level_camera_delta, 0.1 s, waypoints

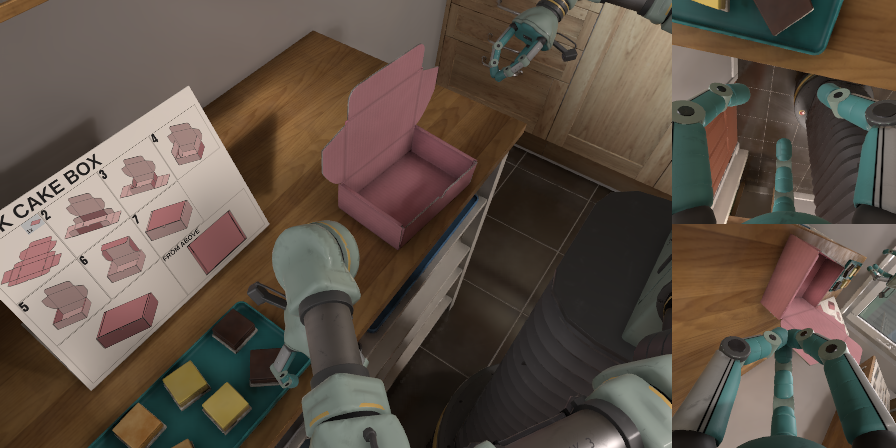R 347 670 930, -60 58 -55, -43 -81 -40, 0, tips 0 -3 146, 2 7 147, -8 4 146. L -18 718 317, 0 100 -7, -7 7 100, 71, tips 0 44 147, 38 -22 147, -38 -22 147. Base. Camera 1686, 1 78 62, 100 -1 0

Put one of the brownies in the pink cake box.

R497502502500500500533t500523484i472479473m529484475 L497501501499499499501t500500500i500500500m500499500 B520502500
